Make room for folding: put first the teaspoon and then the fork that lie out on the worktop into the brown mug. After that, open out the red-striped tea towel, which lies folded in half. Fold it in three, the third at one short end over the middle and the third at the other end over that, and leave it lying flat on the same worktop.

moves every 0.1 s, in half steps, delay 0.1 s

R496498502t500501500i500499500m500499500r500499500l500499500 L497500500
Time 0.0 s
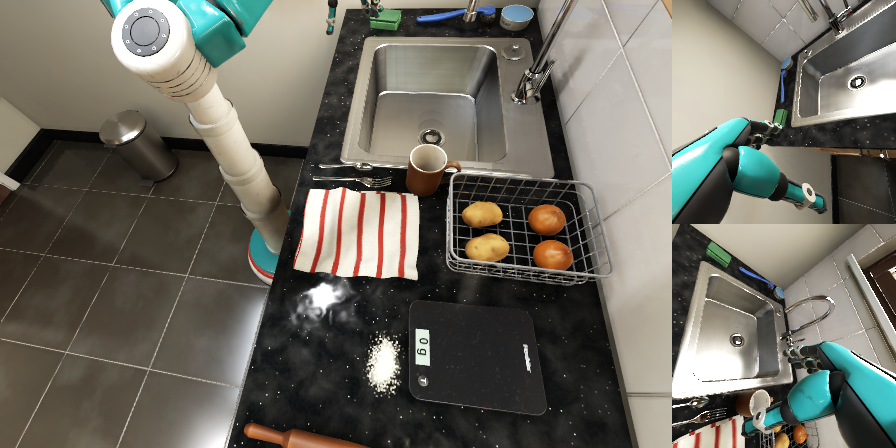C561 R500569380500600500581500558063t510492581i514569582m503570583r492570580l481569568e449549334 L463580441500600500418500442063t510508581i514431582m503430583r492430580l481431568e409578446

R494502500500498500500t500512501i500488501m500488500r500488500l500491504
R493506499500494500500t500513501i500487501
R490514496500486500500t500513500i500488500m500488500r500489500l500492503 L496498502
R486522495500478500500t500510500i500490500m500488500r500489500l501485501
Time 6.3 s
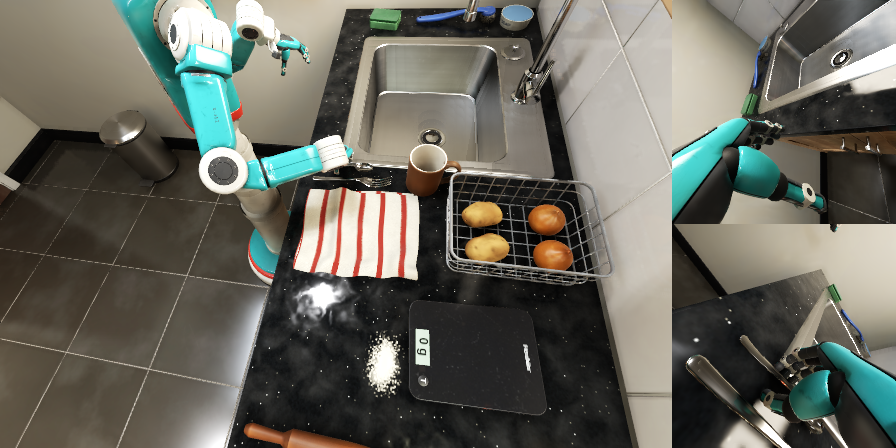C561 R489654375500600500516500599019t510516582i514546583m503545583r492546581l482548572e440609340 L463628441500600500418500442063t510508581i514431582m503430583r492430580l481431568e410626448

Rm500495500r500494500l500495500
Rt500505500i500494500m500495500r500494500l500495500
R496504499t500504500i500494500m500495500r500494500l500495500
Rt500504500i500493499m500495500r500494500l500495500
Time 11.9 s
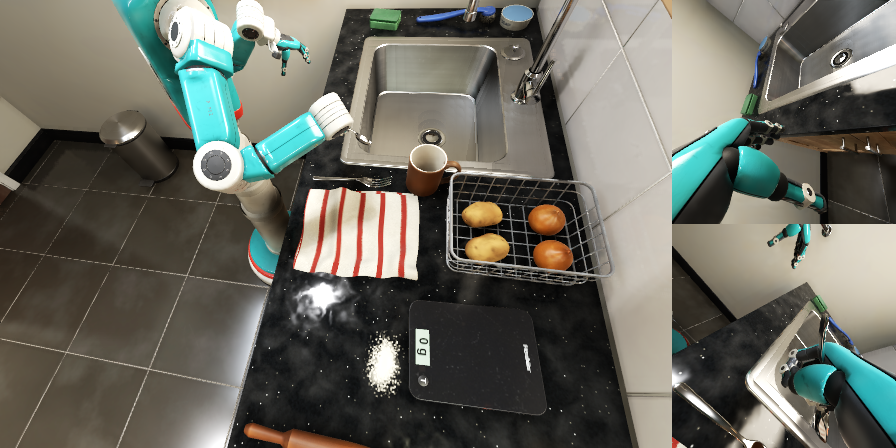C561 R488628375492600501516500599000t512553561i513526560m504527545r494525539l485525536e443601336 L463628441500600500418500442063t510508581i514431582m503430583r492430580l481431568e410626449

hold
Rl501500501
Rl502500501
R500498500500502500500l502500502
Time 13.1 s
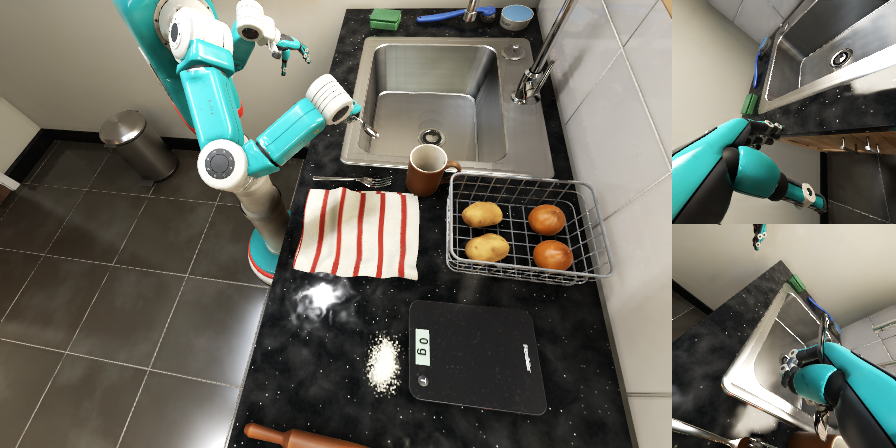C561 R495621379493600505546499589000t512553561i513526560m504527544r494525539l486525536e447600336 L463628441500600500418500442063t510508581i514431582m503430583r492430580l481431568e410626449

R530482514501538499500l499501499
R534490510501538499500l499501499
R541498508501538499500
R544504505501538499500l501500500
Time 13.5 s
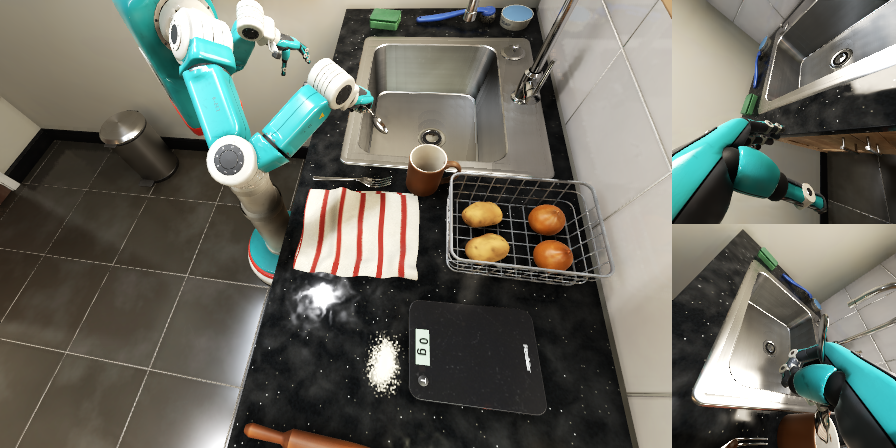C561 R501619382495600507566498575000t512553561i513526560m504527544r494525539l485525535e451599336 L463628441500600500418500442063t510508581i514431582m503430583r492430580l481431568e410626449

R545506504501538499500l502499501
R548508504501536499500l502499502
R550508502501536499500l502498502e534478504
R551506501500538497500l501499501
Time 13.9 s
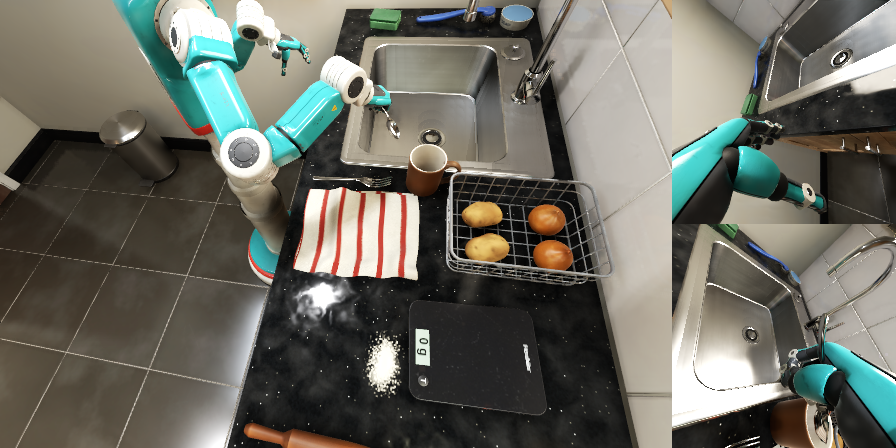C561 R513621383498600510585497552000t512553561i513526560m504527544r494525539l487524536e459596338 L463628441500600500418500442063t510508581i514431582m503430583r492430580l481431568e410626449

R552506496501538499500l500500499
R555506493503538497500l499501499
R558506493503538497500
R558506493501536499500
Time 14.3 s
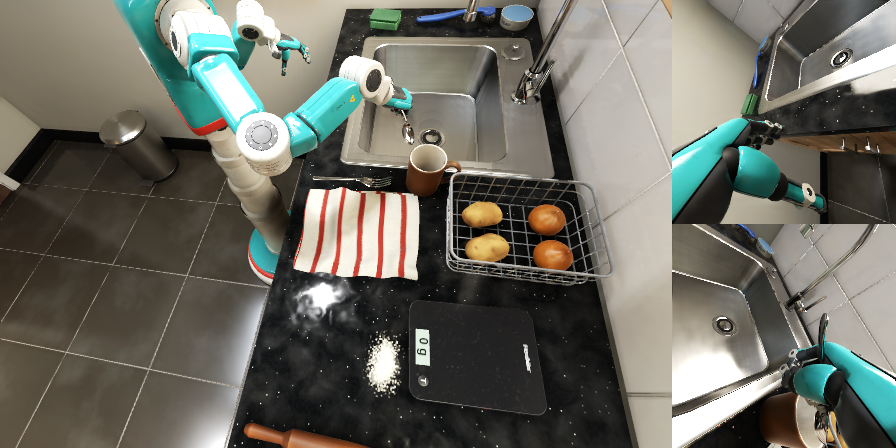C561 R526622382502599511596495527000t512553561i513526560m504527544r494525539l486524536e467590340 L463628441500600500418500442063t510508581i514431582m503430583r492430580l481431568e410626449

R553504486500534497500
R543504485500530497500l499501499
R528502493501520499500
R514502499500512500500l499501499
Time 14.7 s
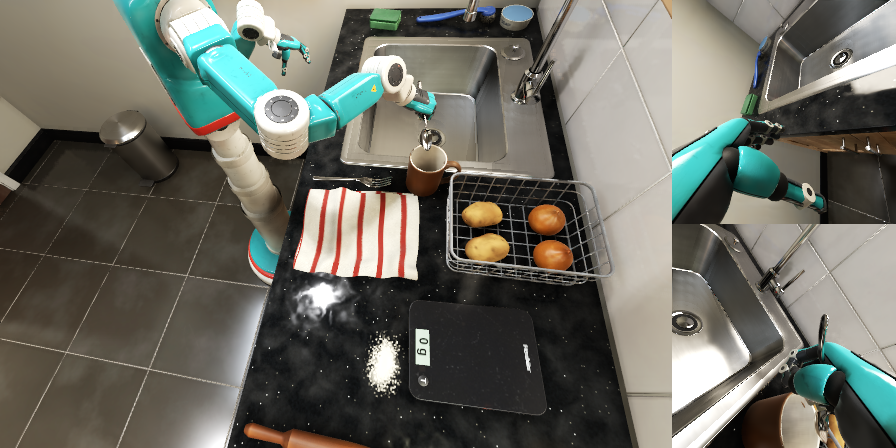C561 R537624380505599511600494504000t512553561i513526560m504527544r494525539l485525536e473589345 L463628441500600500418500442063t510508581i514431582m503430583r492430580l481431568e410626449

hold
hold
Rl501499501
Rl502498502
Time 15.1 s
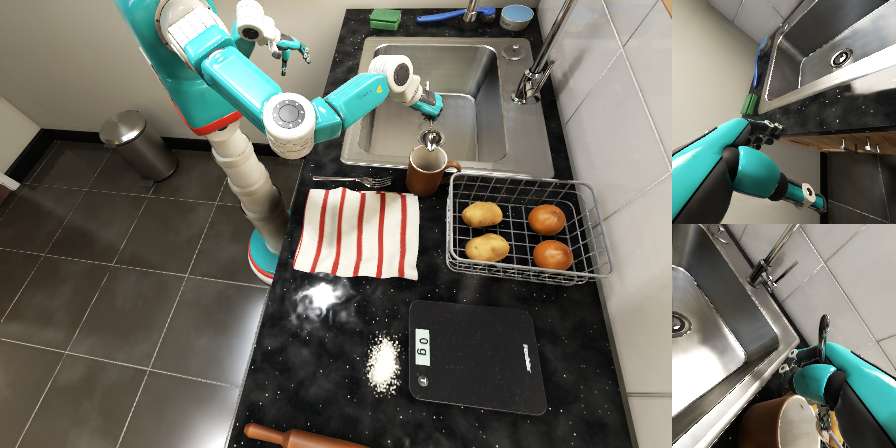C561 R539624380506599510600494500000t512553561i513526560m504527544r494525539l485526535e473590346 L463628441500600500418500442063t510508581i514431582m503430583r492430580l481431568e410626449

Rl502498502
Rl502499502
Rl500501500
R493498499l499501499
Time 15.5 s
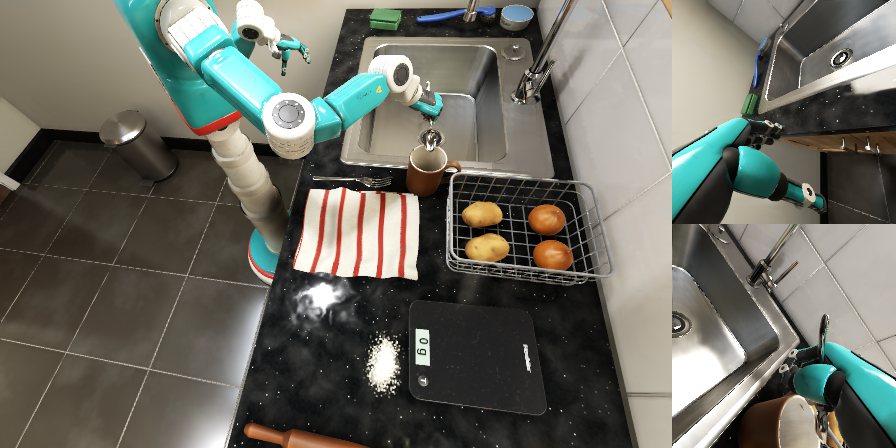C561 R539624380506599510600494500000t512553561i513526560m504527544r494525539l487523538e473590346 L463628441500600500418500442063t510508581i514431582m503430583r492430580l481431568e410626449

hold
hold
Rl500501499
hold
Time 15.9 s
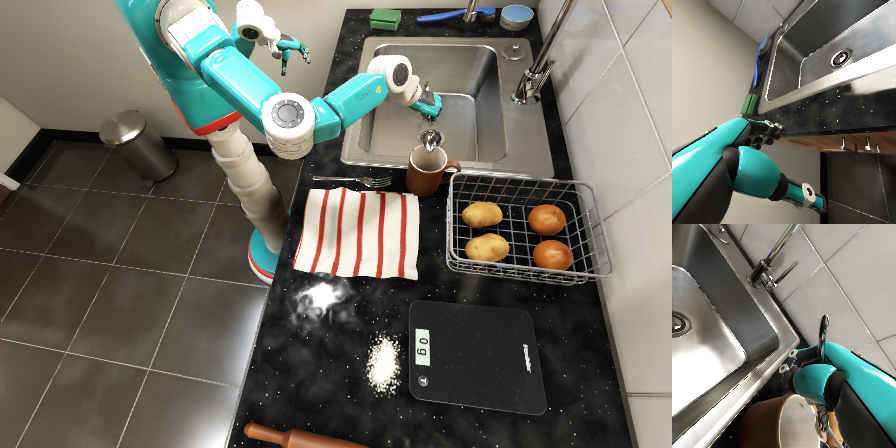C561 R538624380506599510600494500000t512553561i513526560m504527544r494525539l486524537e473590346 L463628441500600500418500442063t510508581i514431582m503430583r492430580l481431568e410626449

Rl500501498
hold
Rl499499499
Rl499499501
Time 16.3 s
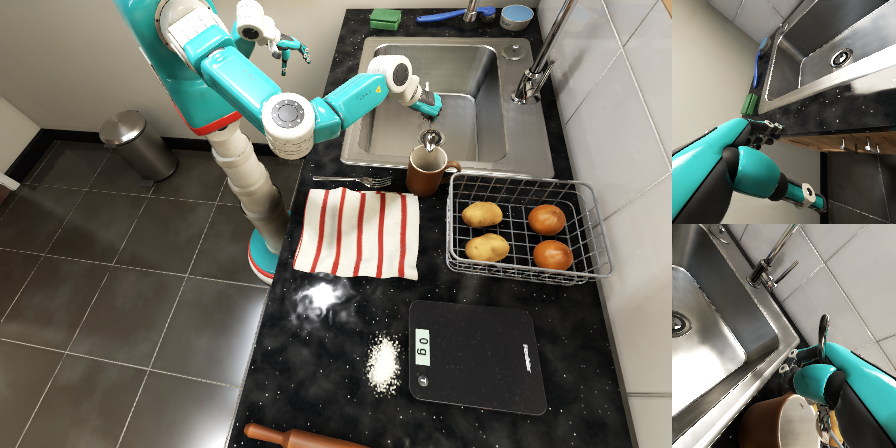C561 R538624380506599510600494500000t512553561i513526560m504527544r494525539l486526535e473590346 L463628441500600500418500442063t510508581i514431582m503430583r492430580l481431568e410626449

Rl500498502
Rl501499503
hold
Rl501501501
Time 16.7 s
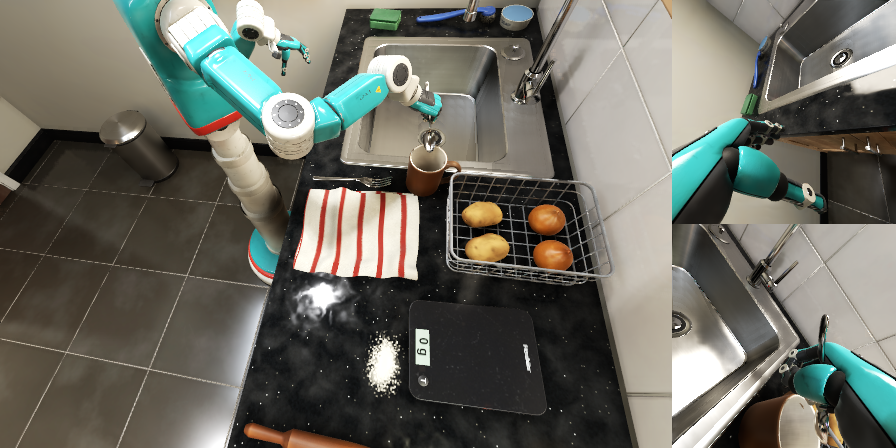C561 R538624380506599510600494500000t512553561i513526560m504527544r494525539l485524537e473590346 L463628441500600500418500442063t510508581i514431582m503430583r492430580l481431568e410626449

Rl501501499
R496500499
R497504497
R497512494l500500499
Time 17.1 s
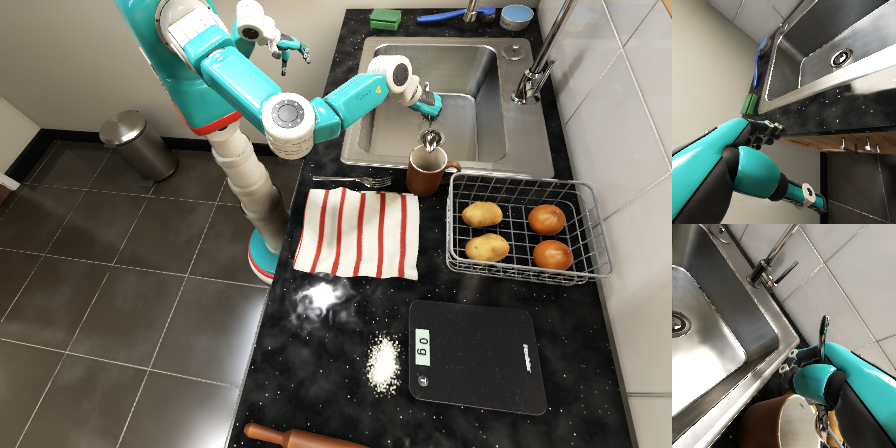C561 R538624380506599510600494500000t512553561i513526560m504527544r494525539l486524537e473590346 L463628441500600500418500442063t510508581i514431582m503430583r492430580l481431568e410626449

R497518492504502498500
R497520489510502498500
R497512486520504496500
R497504486528508496500
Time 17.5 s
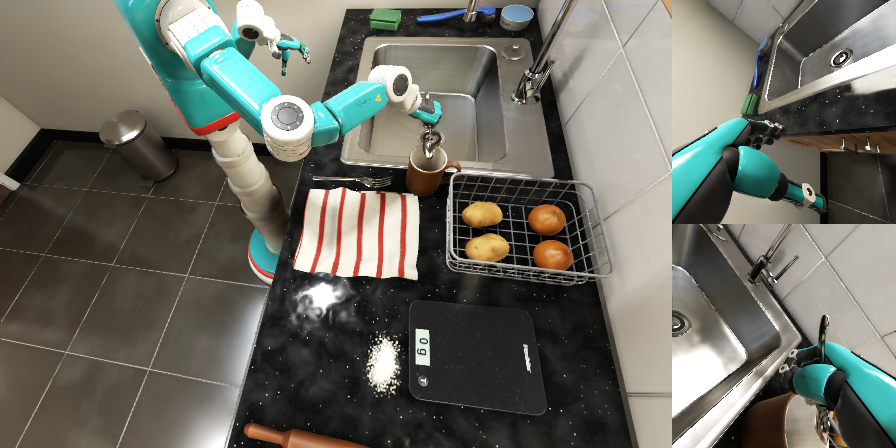C561 R539628378506599514600494499000t512553561i513526560m504527544r494525539l486524536e472591345 L463628441500600500418500442063t510508581i514431582m503430583r492430580l481431568e410626449

R498498487532510494500e488492486
R498496487534508493500
R498494487534508493500
R498494487534510496500
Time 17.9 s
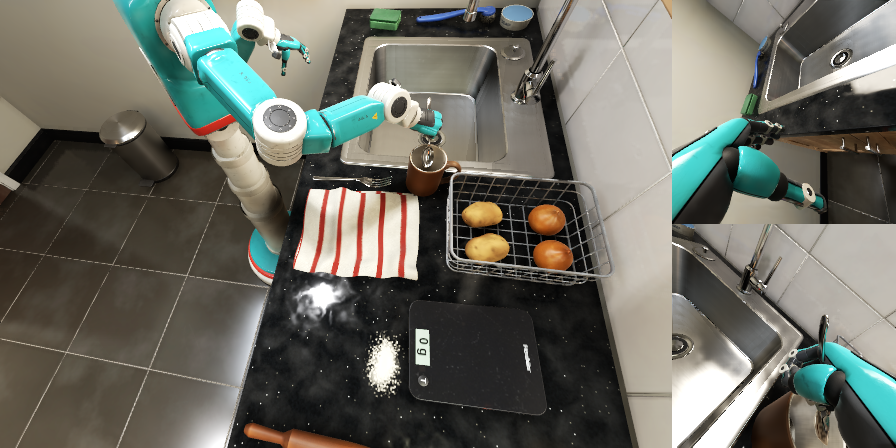C561 R539628376512592537599491491000t512553561i513526560m504527544r494525539l486524536e468590341 L463628441500600500418500442063t510508581i514431582m503430583r492430580l481431568e410626449

R497494486534510496500
R497494486534508493500
R497494486534508493500
R497496486532510494500
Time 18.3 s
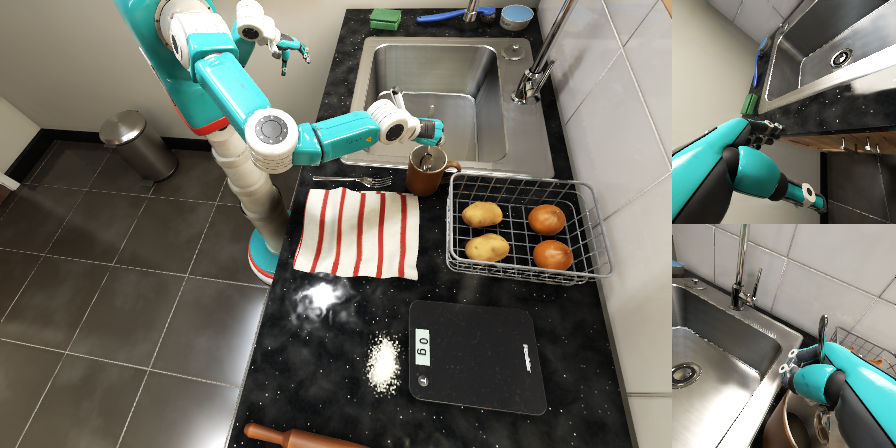C561 R540627374517581555598491483000t512553561i513526560m504527544r494525539l486524536e465593341 L463628441500600500418500442063t510508581i514431582m503430583r492430580l481431568e410626449

R497494486532510494500
R495494487529508495500
R495494493522506496500
R496496496515504498500
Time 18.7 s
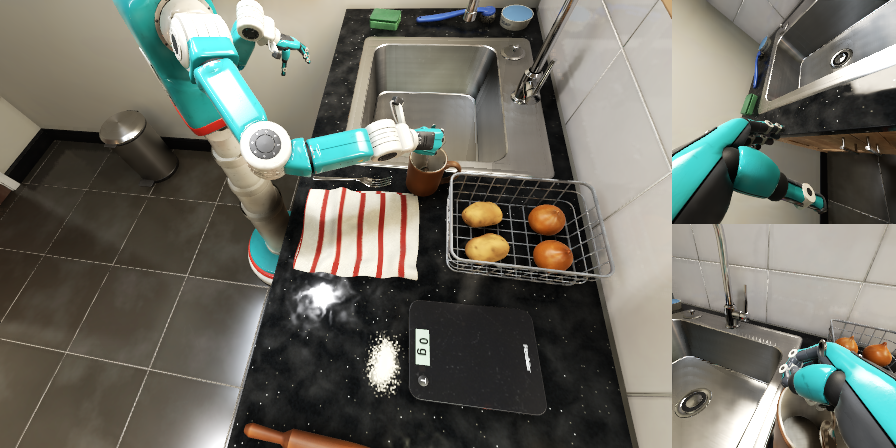C561 R540626371525564573596492474000t512553561i513526560m504527544r494525539l486524536e461600341 L463628441500600500418500442063t510508581i514431582m503430583r492430580l481431568e410626449

hold
hold
Rt503498502i500496495m500499502r500498503l500499503
Rt497472518i501510517m499507527r499504527l500501521
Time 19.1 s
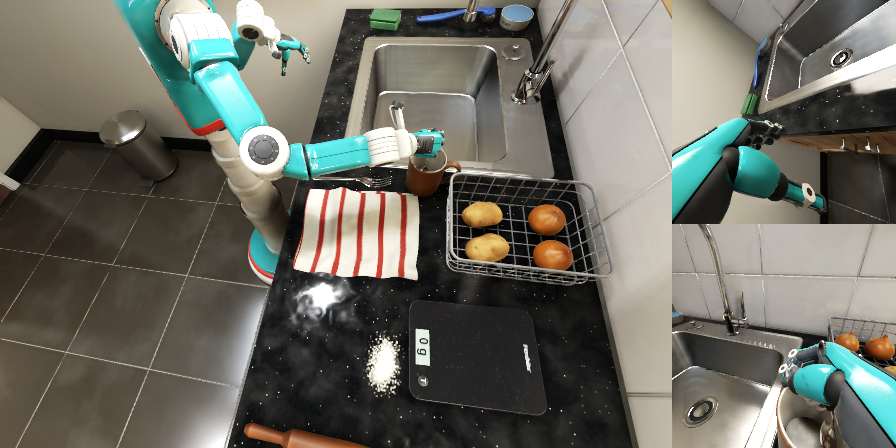C561 R540626370526560575596493473000t512553561i513526560m504527544r494525539l486524536e461601342 L463628441500600500418500442063t510508581i514431582m503430583r492430580l481431568e410626449

Rt497457520i502527523m499525537r497527541l497519534
Rt497460518i502525519m498528533r498527534l495528531
Rt497463514i501523509l496528516
Rt499477505i500511502m500512504r500511502l499517503
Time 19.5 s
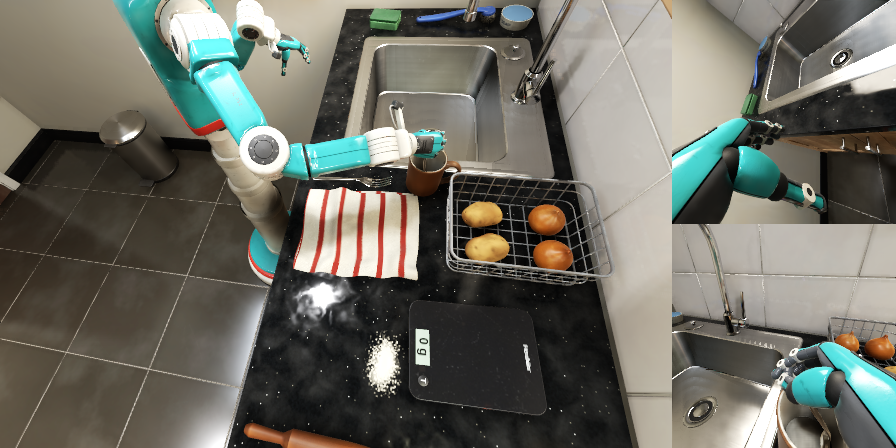C561 R540626370526561575596493473001t510531576i515543582m502542579r492542578l483537569e461601342 L463628441500600500418500442063t510508581i514431582m503430583r492430580l481431568e410626449

hold
Rt501495501
Ri499500500
Rt501500501l500501500
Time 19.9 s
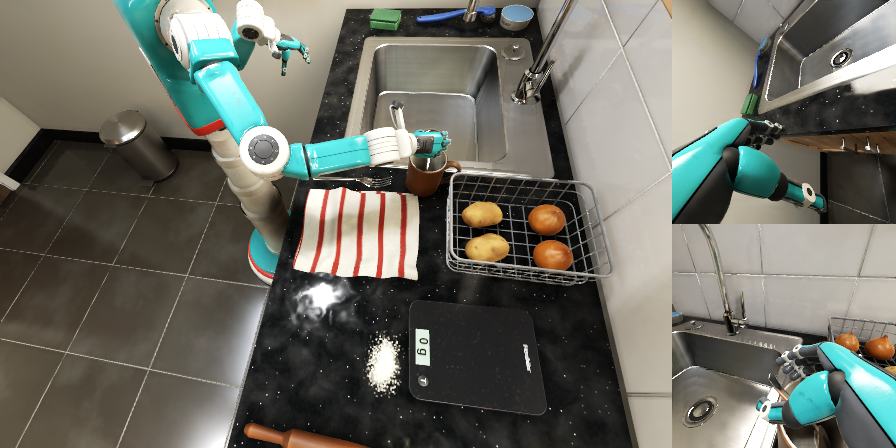C561 R540626370526561575596493473036t509508582i514554584m502553583r492553580l482554572e461601342 L463628441500600500418500442063t510508581i514431582m503430583r492430580l481431568e410626449

Ri499499499
hold
Rm500499500
R496496499t500505500i500495500m500494500r500495500l500496500
R494492495
R493486490t500505500i500495500m500494500l500496500
R491476481i500499500m500499500r500497500l500496500
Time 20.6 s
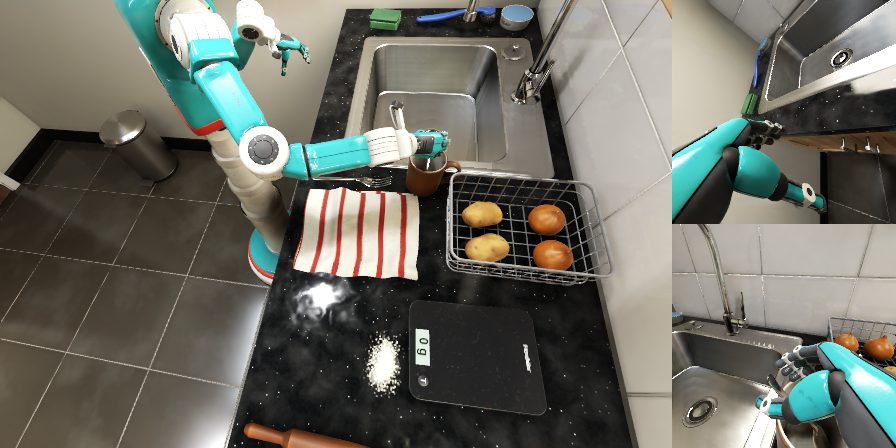C561 R540625370526561575596493473026t510512582i514548583m502548583r492549580l482551572e460600341 L463628441500600500418500442063t510508581i514431582m503430583r492430580l481431568e410626449

R486466471t501514496i500493498m501496498
R481458458t500504499i500498500m500498499
R478454450t500499500m500499500
R475454453496496499500t500495502i500502501
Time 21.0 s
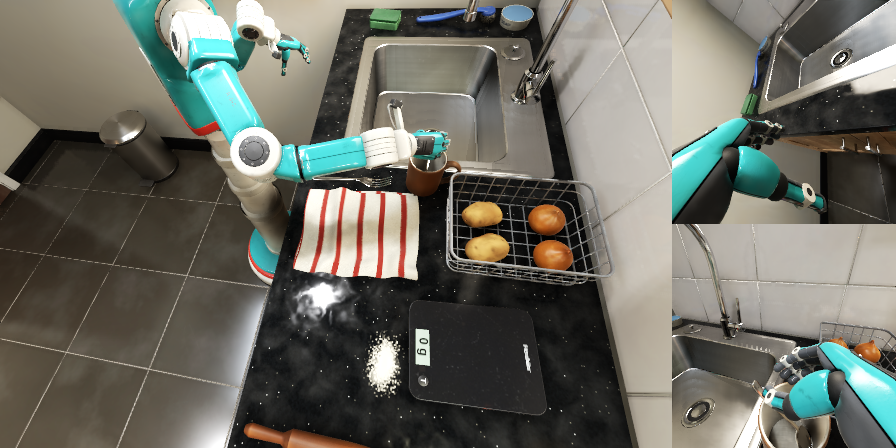C561 R538619364526561575596493473013t510521581i514544582m503545582r492547580l481548572e458599339 L463628441500600500418500442063t510508581i514431582m503430583r492430580l481431568e410626449

R470462464490490499500t500497501
R467478483483484501500
R466490501480480501500
R465500514477476501500
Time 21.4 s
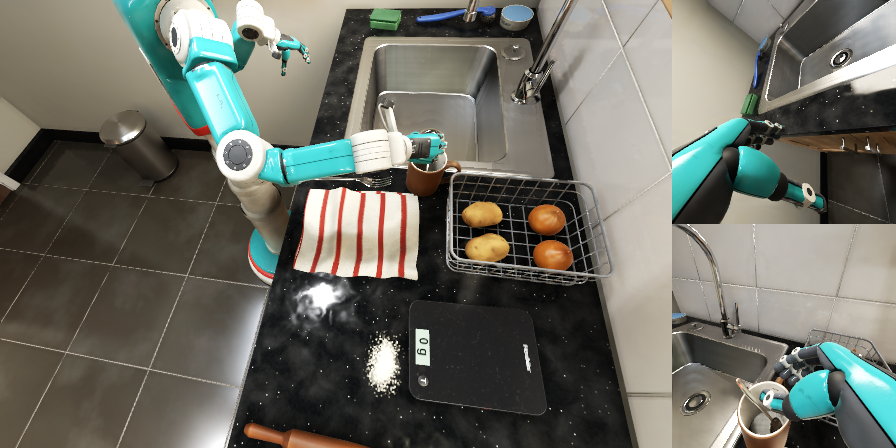C561 R532612356520567572598491481020t510516582i514546583m502546583r492546580l481548572e454597336 L463628441500600500418500442063t510508581i514431582m503430583r492430580l481431568e410626449

R464504521475474501500
R461506524475474501500
R461506524473474500500
R463506523473474500500
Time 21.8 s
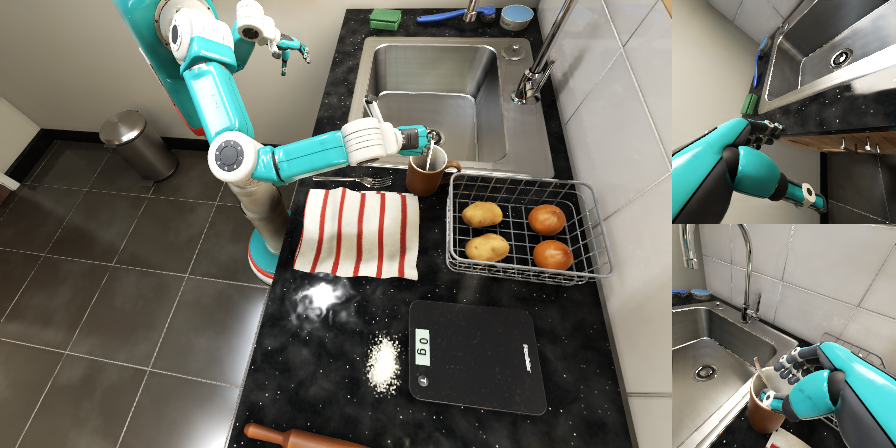C561 R525614360507579561599490501020t510516582i514546583m502546583r492546580l481548572e451596335 L463628441500600500418500442063t510508581i514431582m503430583r492430580l481431568e410626449

R464508524475474501500
R463508526475472501500
R461506524475472501500e494484492
R463506523475474501500e495486493
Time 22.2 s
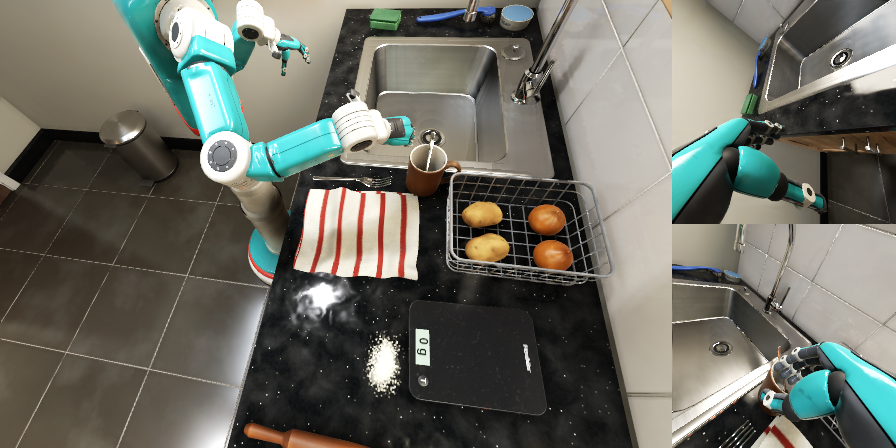C561 R517616364497589545597492522020t510516582i514546583m502546583r492546580l481548572e449594334 L463628441500600500418500442063t510508581i514431582m503430583r492430580l481431568e410626449

R463508523475474501500e499498499
R464512521476472500500e497508503
R467516516480470498500
R468520508486468495500
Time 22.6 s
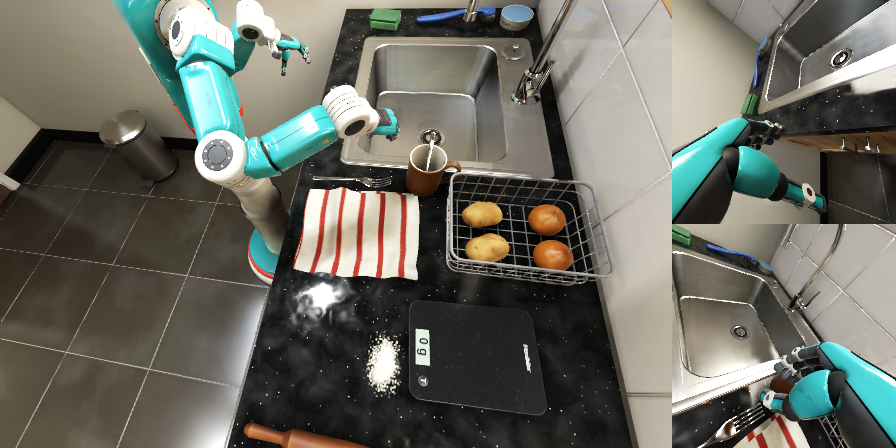C561 R510618368490596527591498542020t510516582i514546583m502546583r492546580l481548572e448594333 L463628441500600500418500442063t510508581i514431582m503430583r492430580l481431568e410626449

R469526504490466493500
R469528501493466490500
R470530500494464492500
R472530498494464492500
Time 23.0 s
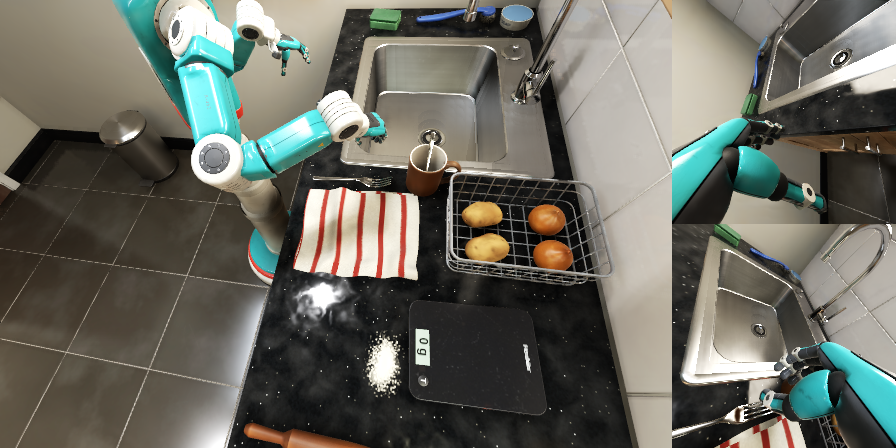C561 R504624368490598517578497563020t510516582i514546583m502546583r492546580l481548572e445597334 L463628441500600500418500442063t510508581i514431582m503430583r492430580l481431568e410626449

R472530498494464492500
R470530497494464492500
R470532497494464492500
R472532498494464492500
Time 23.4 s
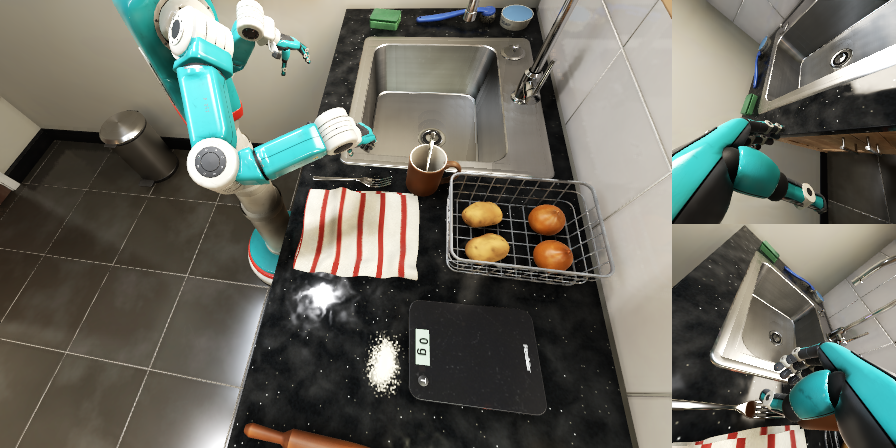C561 R499631368492599510558496581020t510516582i514546583m502546583r492546580l481548572e442599334 L463628441500600500418500442063t510508581i514431582m503430583r492430580l481431568e410626449

R472530498494466492500
R470530497494466492500
R469530498493466493500
R472528498493468493500
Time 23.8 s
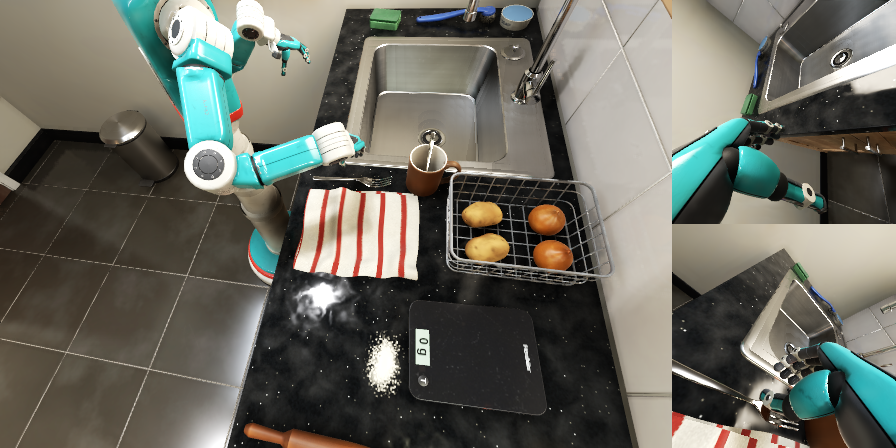C561 R493638367496600504536497593020t510516582i514546583m502546583r492546580l481548572e440600335 L463628441500600500418500442063t510508581i514431582m503430583r492430580l481431568e410626449

R477522498495472493500
R484516499497480494500
R489510500497488497500
R492504500499494499500
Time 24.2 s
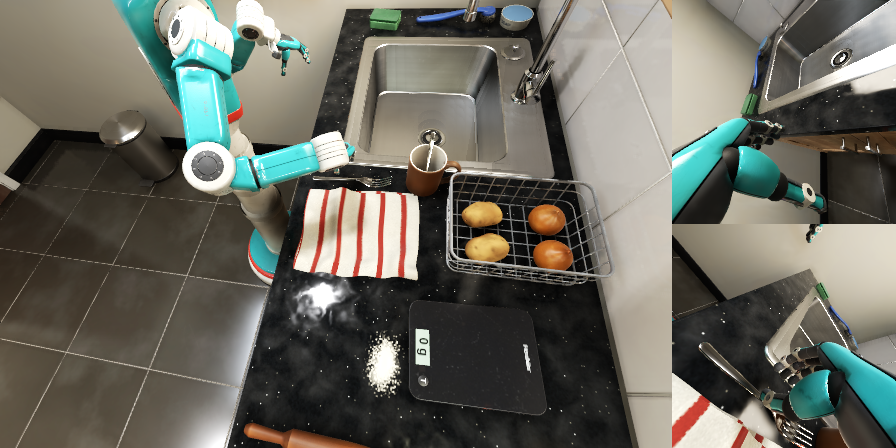C561 R490643366500600501518499598020t510516582i514546583m502546583r492546580l481548572e439601335 L463628441500600500418500442063t510508581i514431582m503430583r492430580l481431568e410626449

hold
R497498500
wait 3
R499498501
hold
hold
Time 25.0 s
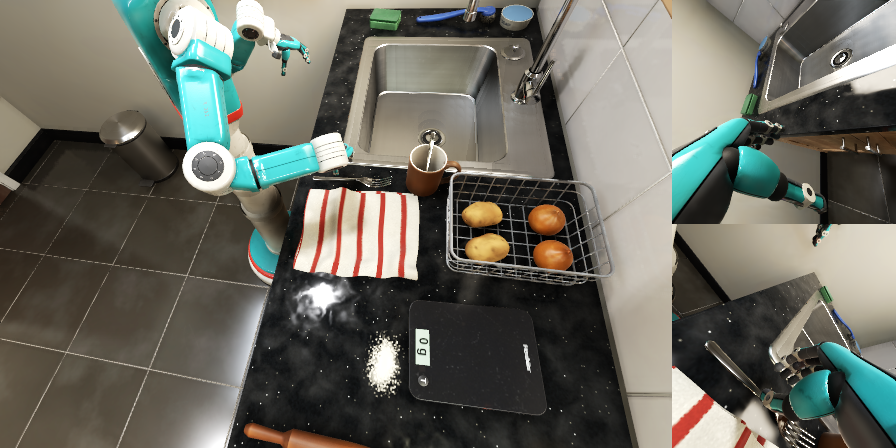C561 R489643366500600500517500599020t510516582i514546583m502546583r492546580l481548572e439601335 L463628441500600500418500442063t510508581i514431582m503430583r492430580l481431568e410626449

R499508501
R499518501
R500532500
R499540499
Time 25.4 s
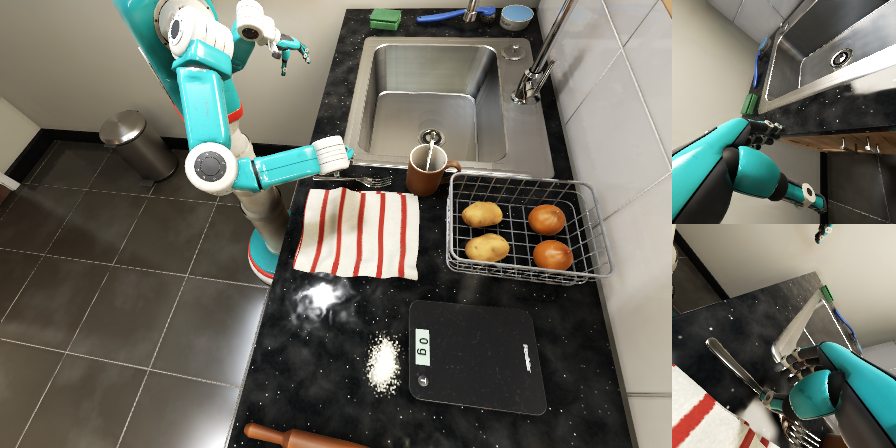C561 R490646366500600500517500599020t510516582i514546583m502546583r492546580l481548572e439601335 L463628441500600500418500442063t510508581i514431582m503430583r492430580l481431568e410626449

R499536499e509508505
R497528500
R497518500
R497508500
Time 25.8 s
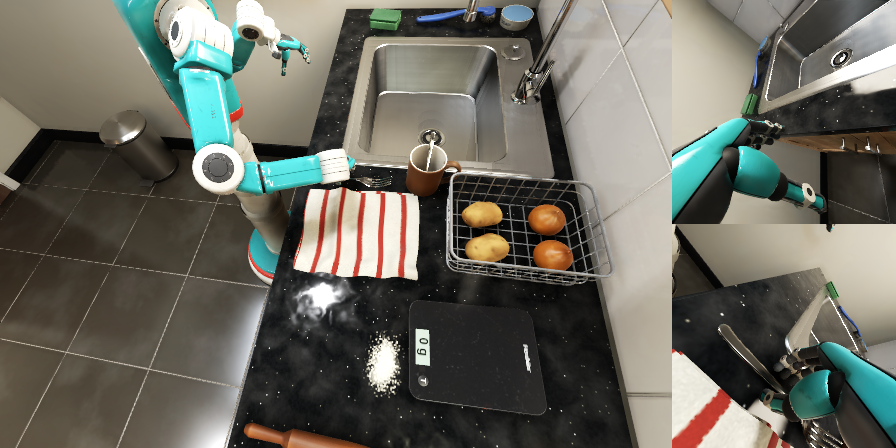C561 R490653366500600501517500599020t510516582i514546583m502546583r492546580l481548572e440604337 L463628441500600500418500442063t510508581i514431582m503430583r492430580l481431568e410626449

R497502500
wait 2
Rt500505500i500495500m500495500r500496500l500495500
hold
Ri500494500m500495500r500496500l500495500
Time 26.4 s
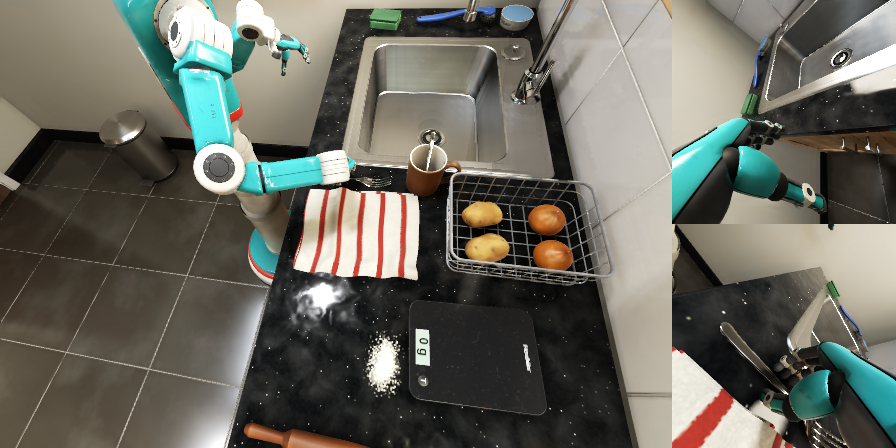C561 R490653366500600500517500599018t510516582i514544583m502544583r492545580l481546572e440604337 L463628441500600500418500442063t510508581i514431582m503430583r492430580l481431568e410626448

Rt500507500i500494500m500495500r500496500l501494500
Ri500495500m500495500r500496500l501494500
Rt500508499i500494500m500495500r500496500l500494500
Rt500510499i500494499m500495500r500496500l500494500
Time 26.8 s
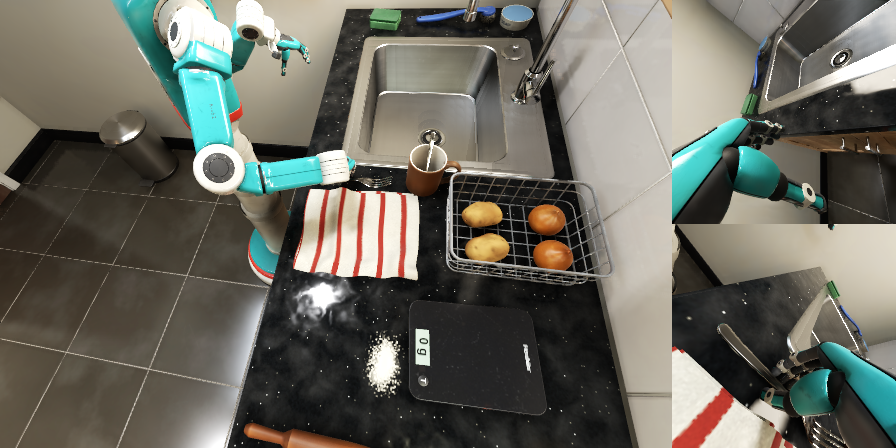C561 R490653366500600500517500599010t510518583i514537583m502537583r492540580l482539572e441604337 L463628441500600500418500442063t510508581i514431582m503430583r492430580l481431568e410626449

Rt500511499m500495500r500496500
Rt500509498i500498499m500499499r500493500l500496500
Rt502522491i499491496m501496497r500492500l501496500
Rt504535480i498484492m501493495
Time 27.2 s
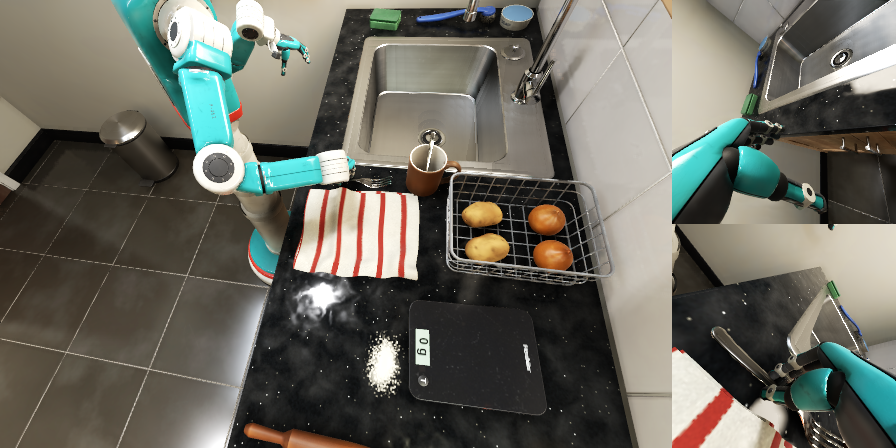C561 R490653366500600500517500599006t510518584i514534583m502534584r491535580l482534573e441603337 L463628441500600500418500442063t510508581i514431582m503430583r492430580l481431568e410626449

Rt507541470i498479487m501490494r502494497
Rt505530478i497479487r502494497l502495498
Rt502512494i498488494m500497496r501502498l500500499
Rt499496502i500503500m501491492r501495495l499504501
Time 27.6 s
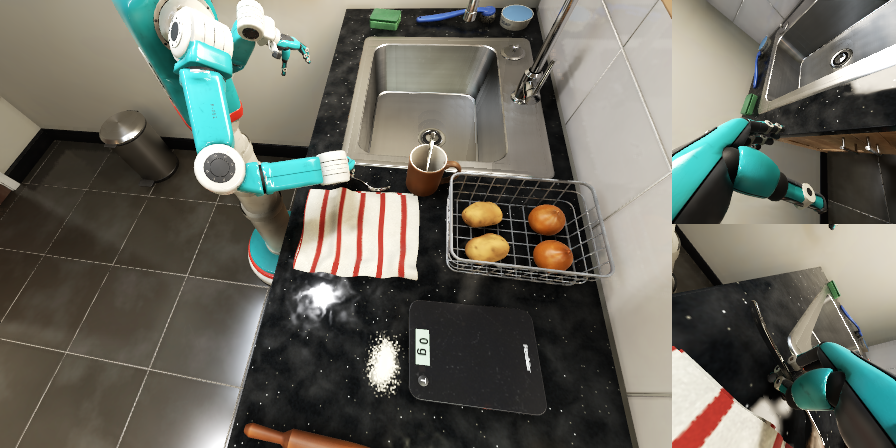C561 R490654366500600500517500599000t509534578i514530582m503531581r493527578l482530573e441604337 L463628441500600500418500442063t510508581i514431582m503430583r492430580l481431568e410626449

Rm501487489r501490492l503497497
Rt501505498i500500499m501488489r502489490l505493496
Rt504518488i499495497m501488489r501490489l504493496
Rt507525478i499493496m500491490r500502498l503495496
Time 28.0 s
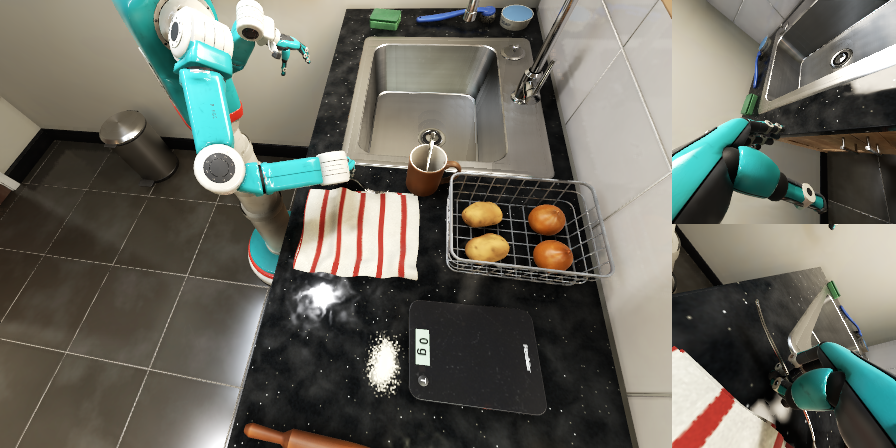C561 R490654366500600500517500599000t509532579i515534582m503525575r494518569l486526569e440604337 L463628441500600500418500442063t510508581i514431582m503430583r492430580l481431568e410626449

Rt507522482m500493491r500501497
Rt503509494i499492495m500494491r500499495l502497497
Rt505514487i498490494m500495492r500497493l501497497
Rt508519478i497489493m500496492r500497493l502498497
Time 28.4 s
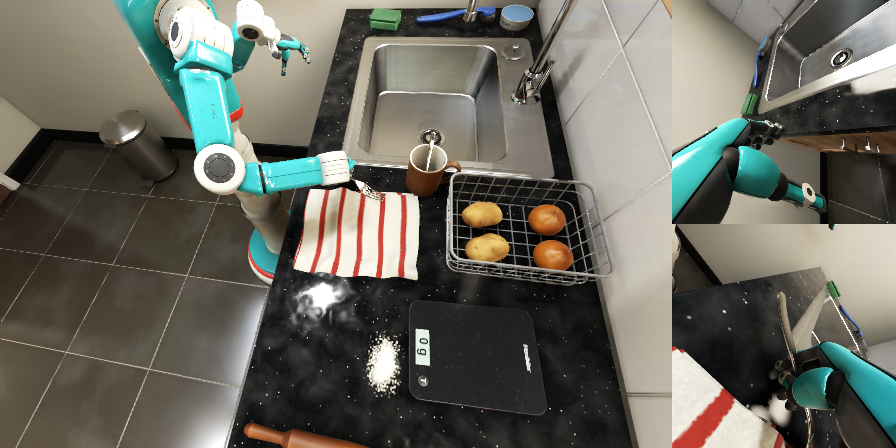C561 R490654366500600500517500599000t511540575i515534581m503521569r495517565l487523566e440604337 L463628441500600500418500442063t510508581i514431582m503430583r492430580l481431568e410626449

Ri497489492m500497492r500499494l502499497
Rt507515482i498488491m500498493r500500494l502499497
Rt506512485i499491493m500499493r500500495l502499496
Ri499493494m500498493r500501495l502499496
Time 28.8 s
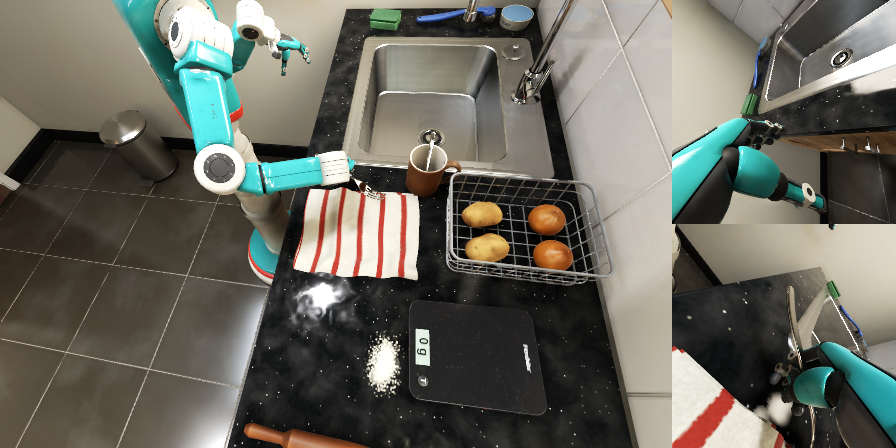C561 R490654366500600500517500599000t512549567i514528577m504519563r495515557l487520562e440604337 L463628441500600500418500442063t510508581i514431582m503430583r492430580l481431568e410626449

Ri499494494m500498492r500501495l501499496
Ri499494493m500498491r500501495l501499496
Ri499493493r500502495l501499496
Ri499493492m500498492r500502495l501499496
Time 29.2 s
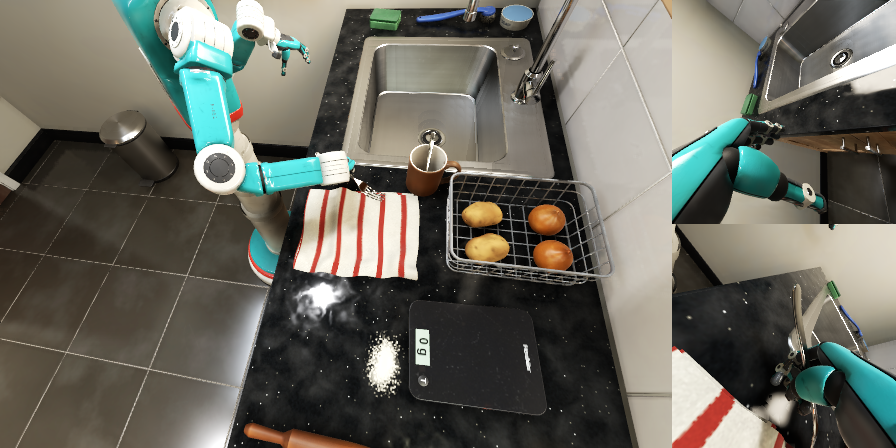C561 R490654366500600500517500599000t513552564i514528573m504521558r495517550l488518557e440604337 L463628441500600500418500442063t510508581i514431582m503430583r492430580l481431568e410626449

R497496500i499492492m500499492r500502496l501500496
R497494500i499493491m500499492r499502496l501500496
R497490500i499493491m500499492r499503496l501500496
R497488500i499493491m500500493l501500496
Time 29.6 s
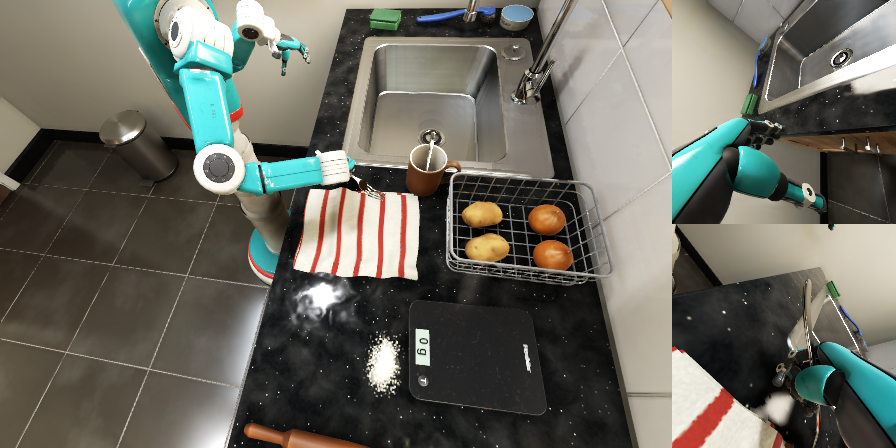C561 R490653366500600500517500599000t513553563i513527570m504522555r495519545l488518553e440604337 L463628441500600500418500442063t510508581i514431582m503430583r492430580l481431568e410626449

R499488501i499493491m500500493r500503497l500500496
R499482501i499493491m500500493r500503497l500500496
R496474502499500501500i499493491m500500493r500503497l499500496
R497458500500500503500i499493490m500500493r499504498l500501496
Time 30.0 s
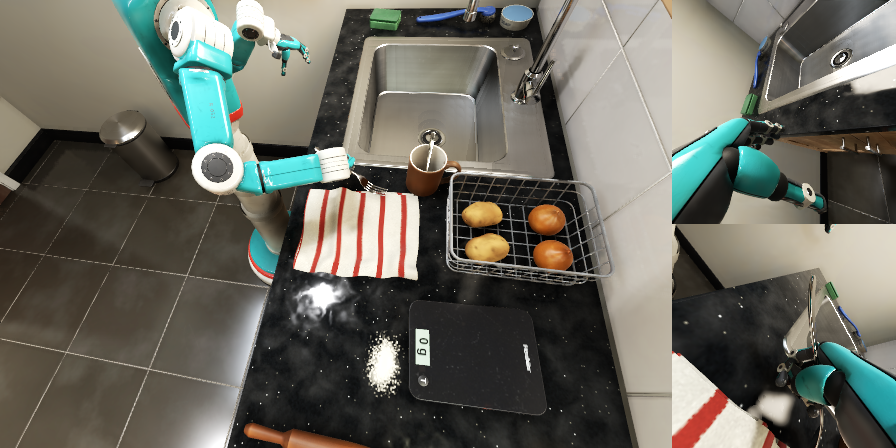C561 R490651366500600500517500599000t513554563i513526567m504523552r494522540l488518548e440603336 L463628441500600500418500442063t510508581i514431582m503430583r492430580l481431568e410626449

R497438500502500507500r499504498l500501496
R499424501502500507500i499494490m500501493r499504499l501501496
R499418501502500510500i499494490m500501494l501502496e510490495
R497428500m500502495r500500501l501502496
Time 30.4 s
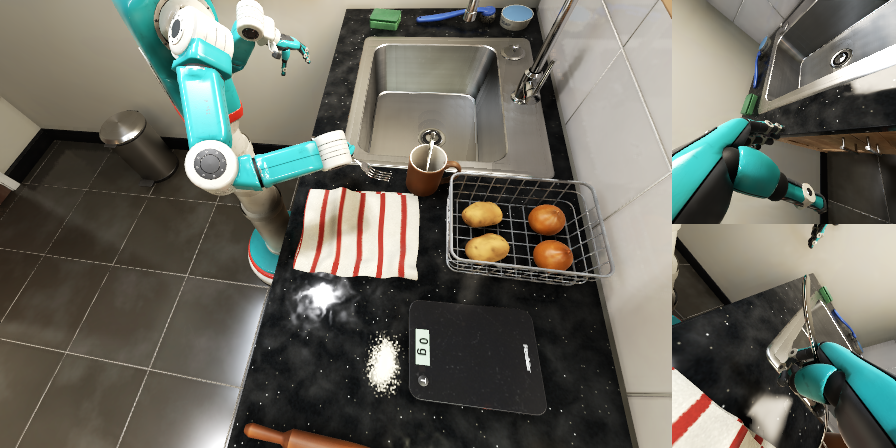C561 R490637366495600501517500599000t513554561i513527564m504524547r493527538l488519543e441598334 L463628441500600500418500442063t510508581i514431582m503430583r492430580l481431568e410626449

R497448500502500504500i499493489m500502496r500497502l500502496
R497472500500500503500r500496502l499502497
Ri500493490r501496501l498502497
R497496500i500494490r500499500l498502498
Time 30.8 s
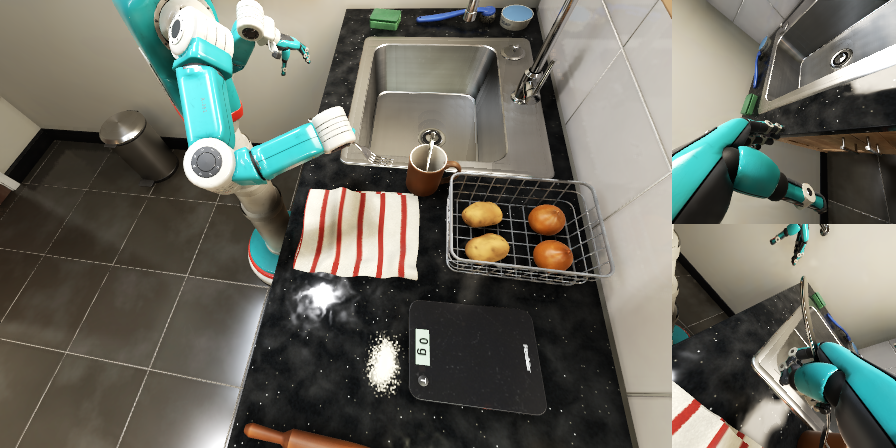C561 R490628366492600501517500599000t513555561i513527563m504527542r493524539l487522539e442597333 L463628441500600500418500442063t510508581i514431582m503430583r492430580l481431568e410626449

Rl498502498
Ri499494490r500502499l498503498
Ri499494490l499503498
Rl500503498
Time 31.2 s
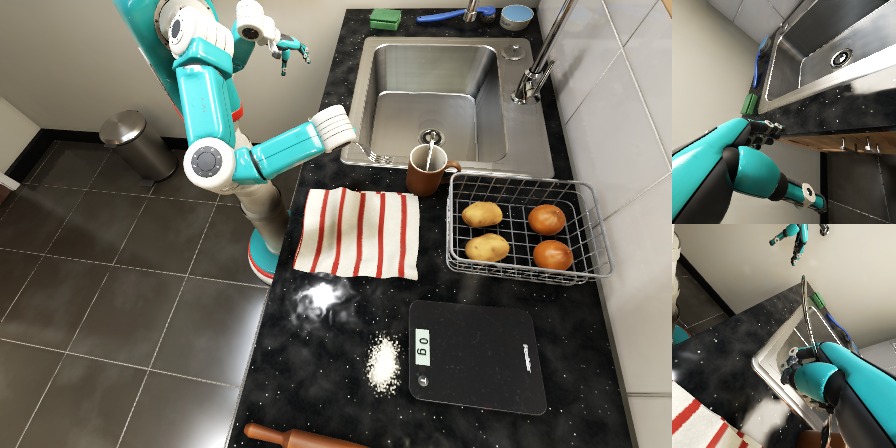C561 R490628366491600501517500599000t513555560i513528562m504527542r493524539l484524536e442597333 L463628441500600500418500442063t510508581i514431582m503430583r492430580l481431568e410626449

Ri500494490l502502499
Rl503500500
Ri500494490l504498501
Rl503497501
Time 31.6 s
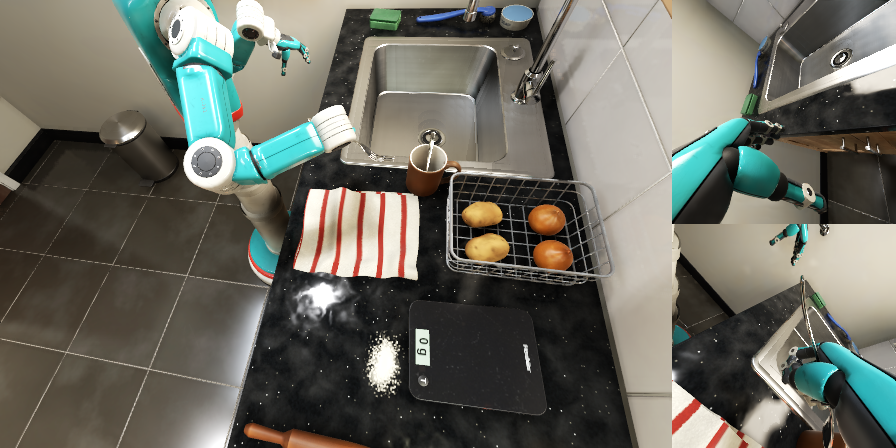C561 R490628366492600501517500599000t513556560i513529560m504527542r494525538l486527535e442597333 L463628441500600500418500442063t510508581i514431582m503430583r492430580l481431568e410626449

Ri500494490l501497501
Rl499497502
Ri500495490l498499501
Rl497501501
